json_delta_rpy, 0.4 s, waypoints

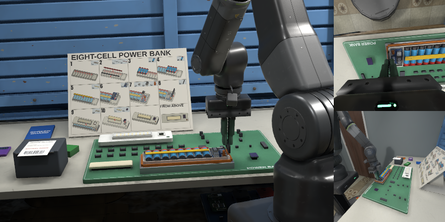R 460 -5 78, 10 -2 -99, 23 97 0, 4. Camera -613 470 476, 93 -27 -26, -29 -96 -4

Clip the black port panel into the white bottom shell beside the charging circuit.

{"arm": {"position": {"x": 0.2, "y": 1.1, "z": -6.5}, "rotation": {"roll": 0.0, "pitch": 0.3, "yaw": 0.0}, "grip": 0.00}}
